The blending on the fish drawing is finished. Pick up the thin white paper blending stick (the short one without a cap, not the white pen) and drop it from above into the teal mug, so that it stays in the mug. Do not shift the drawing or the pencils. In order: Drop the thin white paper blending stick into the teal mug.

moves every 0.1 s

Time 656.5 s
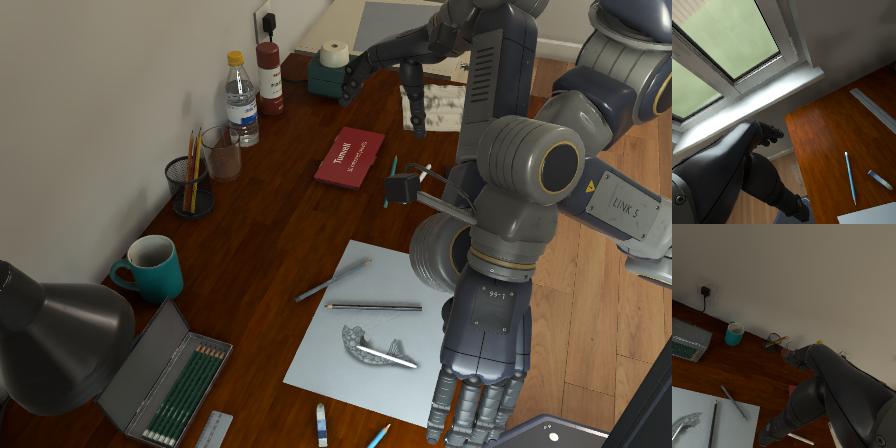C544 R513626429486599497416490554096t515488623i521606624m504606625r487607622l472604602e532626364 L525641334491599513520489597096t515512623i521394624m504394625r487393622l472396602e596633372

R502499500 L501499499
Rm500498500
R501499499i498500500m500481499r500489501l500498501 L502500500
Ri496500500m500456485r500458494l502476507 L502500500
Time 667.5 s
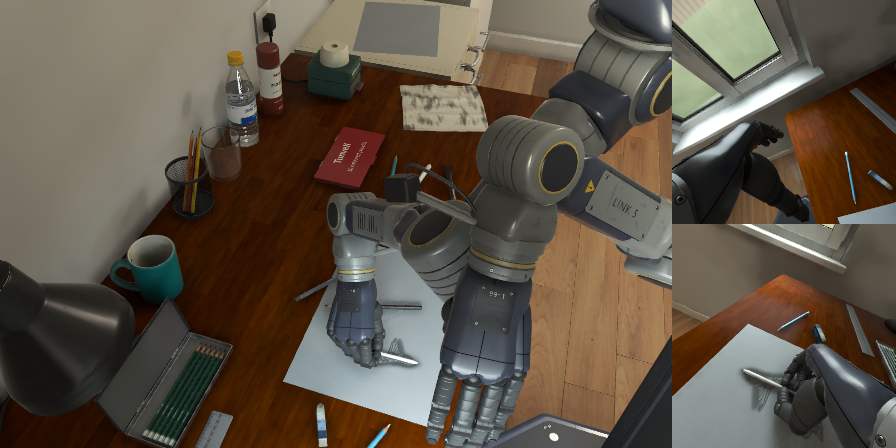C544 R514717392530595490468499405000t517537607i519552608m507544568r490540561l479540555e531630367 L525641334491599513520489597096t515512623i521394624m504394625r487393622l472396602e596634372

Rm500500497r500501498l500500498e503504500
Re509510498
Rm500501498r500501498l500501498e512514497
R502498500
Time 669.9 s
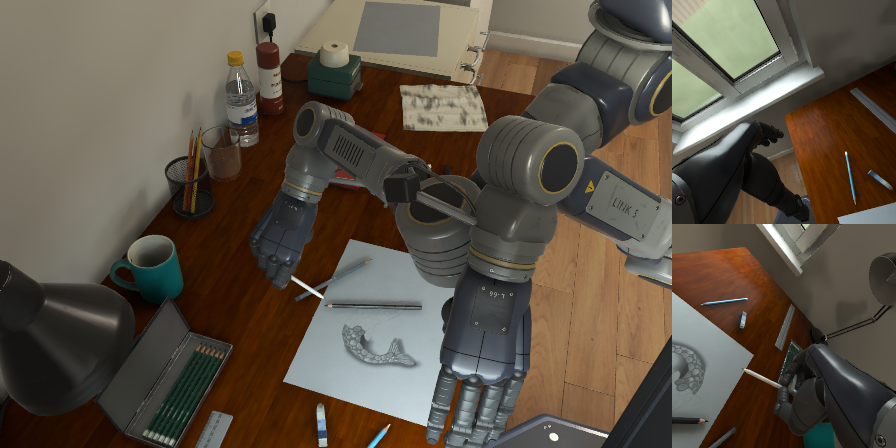C544 R475684406482598506463498407000t517537607i519552608m507544564r490542557l479541552e527619365 L525641334491599513520489597096t515512623i521394624m504394625r487393622l472396602e596634372

R457484516504503513500e491501513
R457485516504503513500e491500513
R458488515504503513500e489498515
R457489515503502514500e489498516
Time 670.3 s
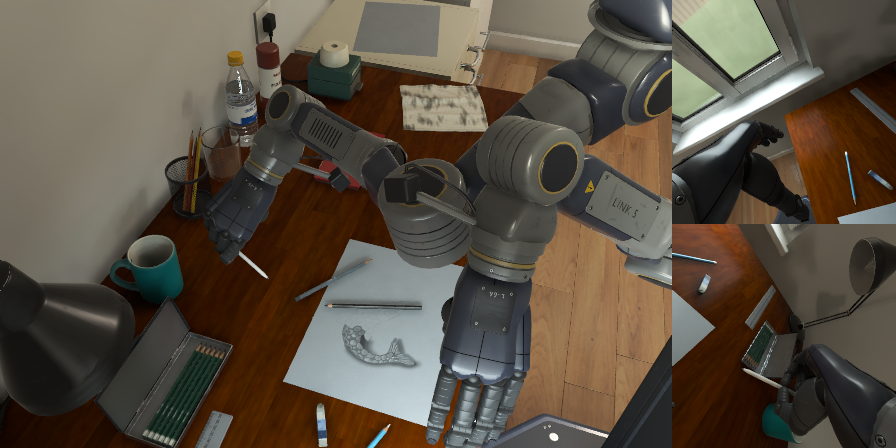C544 R455678414464592512459496409000t517537607i519552609m507544564r490542557l479541552e523618371 L525641334491599513520489597096t515512623i521394624m504394625r487393622l472396602e596634372

R457490516504502513500e489499518
R457492517504503513500e489499520
R457494517503503512500e489501523
R457495517503502512500e489501526
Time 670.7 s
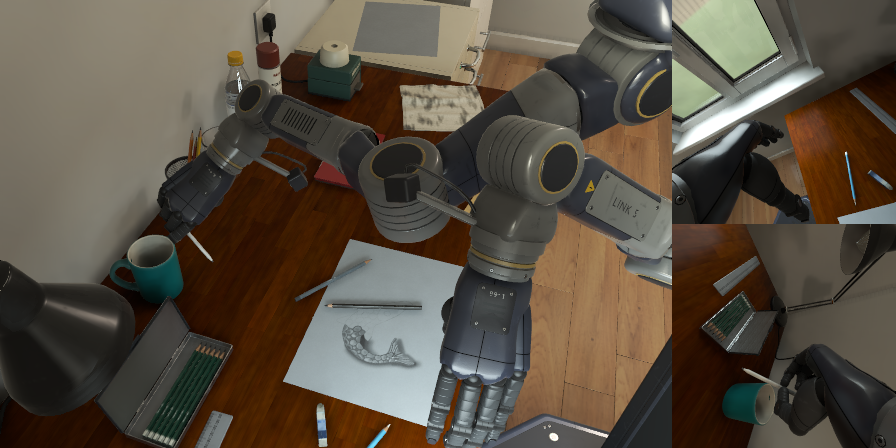C544 R434674422449584518457493410000t517537607i519552609m507544564r490542557l479541552e518618380 L525641334491599513520489597096t515512623i521394624m504394625r487393622l472396602e596633372

R457499516503502511500e489502529
R458503516503502509500e490503533
R465506513502501507500e492504534
R475508509501501505500
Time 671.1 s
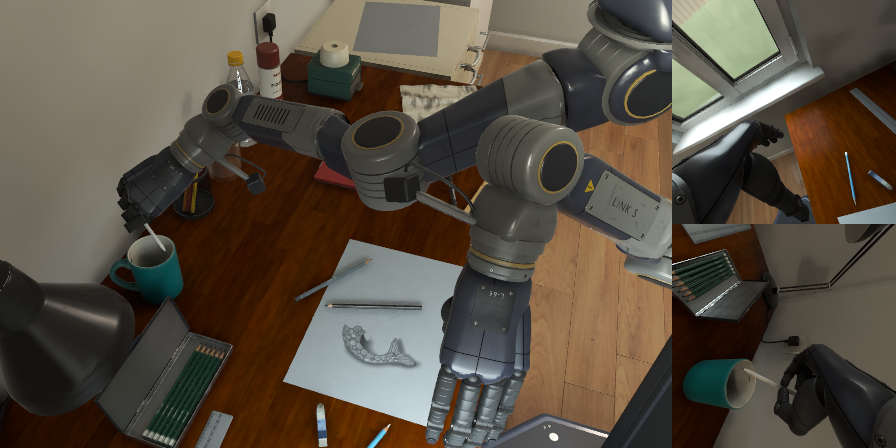C544 R416676429440577522456491411000t517537607i519552609m507544564r490542557l479541552e513619394 L525641334491599513520489597096t515512623i521394624m504394625r487393622l472396602e596633372

R487507505
R497503501
R501500499
hold
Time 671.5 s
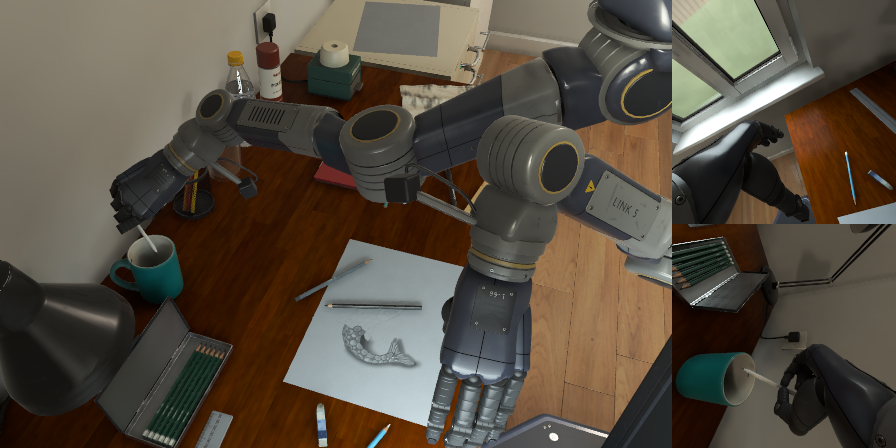C544 R414677430439576522456491411000t517537607i519552609m507544564r490542557l479541552e513619399 L525641334491599513520489597096t515512623i521394624m504394625r487393622l472396602e596633372

hold
R501498499t500502499i500498499
R501497499t500499500i500499500
R502496499t500498500i500502500
R503494500t500497500i500503500
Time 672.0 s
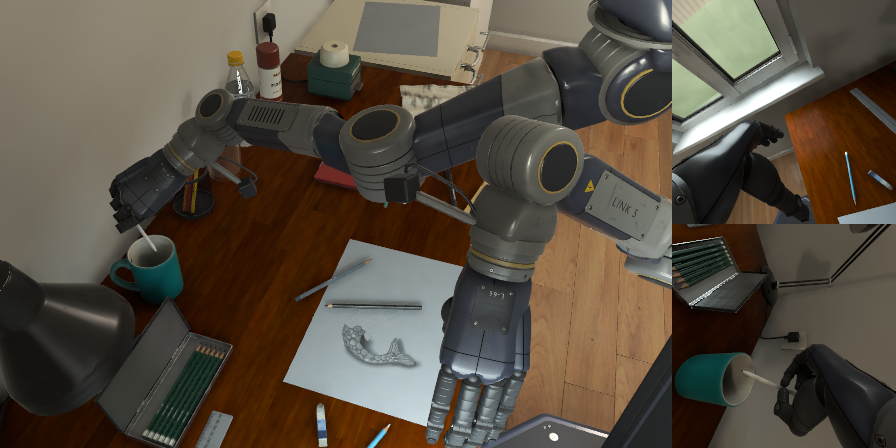C544 R414677430439576522456491411000t517536607i519552609m507544564r490542557l479541552e513619398 L525641334491599513520489597096t515512623i521394624m504394625r487393622l472396602e596633372

R506488499t500496500i500505500
R512482498t500489500i499513499m500499504r500499504l500499503
R522478496t499483501i498520499m500499507l500499504
R532475495t497483505i497522502m500499507l500499503e505490470
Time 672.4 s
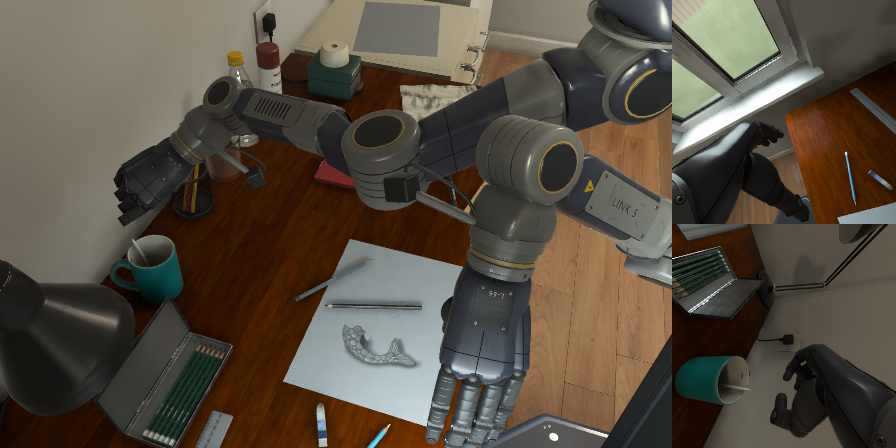C544 R419670429439576522456491411015t517525607i518566608m507543568r490541560l478540555e514617391 L525641334491599513520489597096t515512623i521394624m504394625r487393622l472396602e596633372

R537475495t498489502m499500505r500500502l500500502e506490471
R537479496i498506502m499500503r500500502l500500502e507493475
R530484497
R521490497t500499500m500500501r500500502l500500502
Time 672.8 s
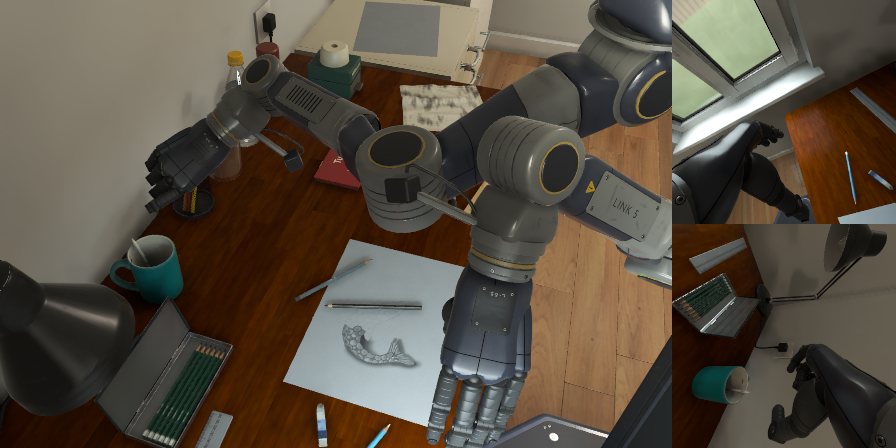C544 R434661427439576522456490411033t515514609i515580611m506543573r490541563l478540557e517614379 L525641334491599513520489597096t515512623i521394624m504394625r487393622l472396602e596634372

R511495499r500500502
R504498500r500500502l501500501
hold
Rr500499501l501499501
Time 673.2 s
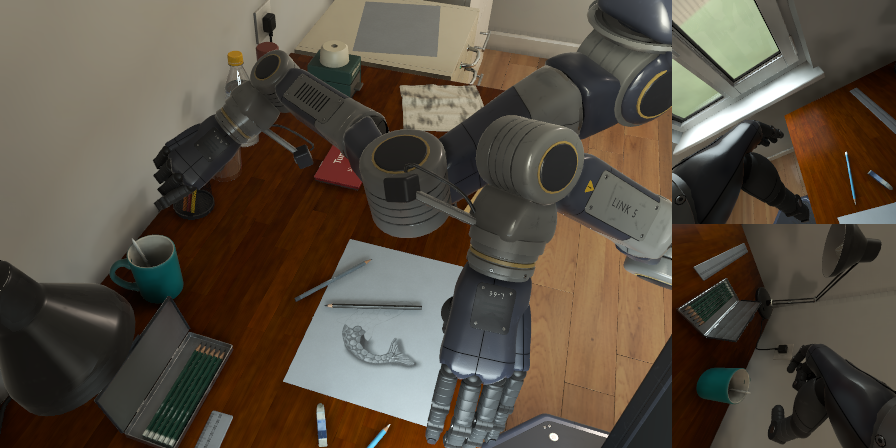C544 R436660427439576522456491411033t515513609i515580611m506543574r490541565l478540559e518614378 L525641334491599513520489597096t515512623i521394624m504394625r487393622l472396602e596634372

hold
hold
hold
hold
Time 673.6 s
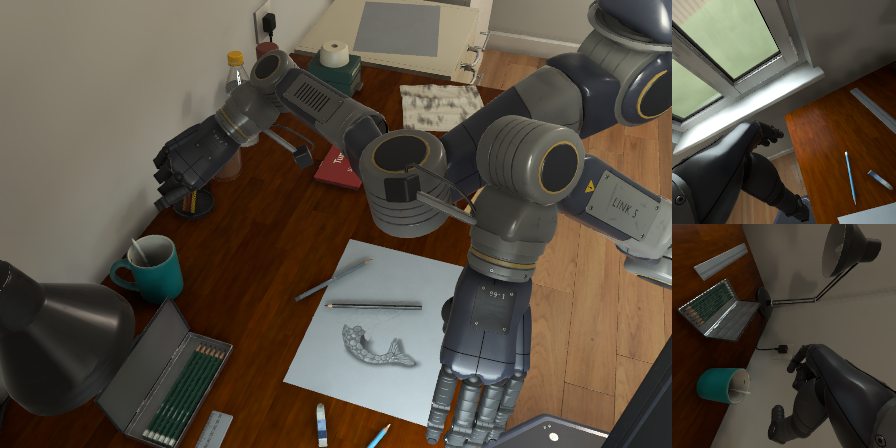C544 R436660427439576522456491411033t515513609i515580611m506543574r490540566l479539560e518614378 L525641334491599513520489597096t515512623i521394624m504394625r487393622l472396602e596634372

hold
hold
hold
hold
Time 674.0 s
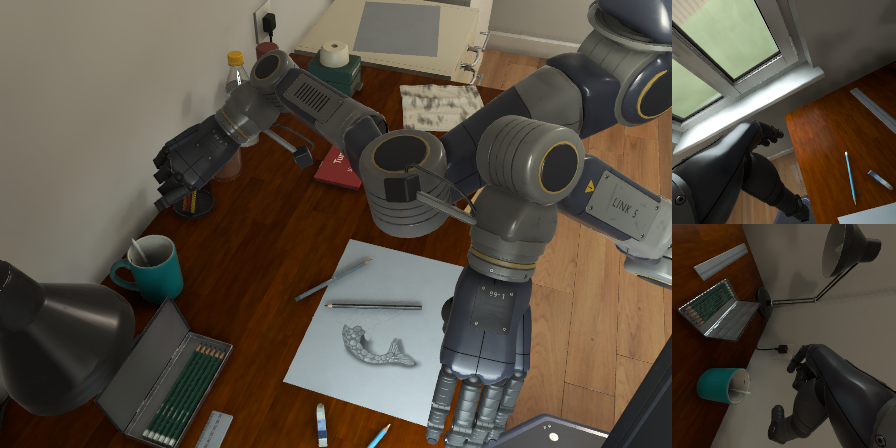C544 R436660427439576522456491411033t515513609i515580611m506543574r490540566l479539560e518614378 L525641334491599513520489597096t515512623i521394624m504394625r487393622l472396602e596634372

done
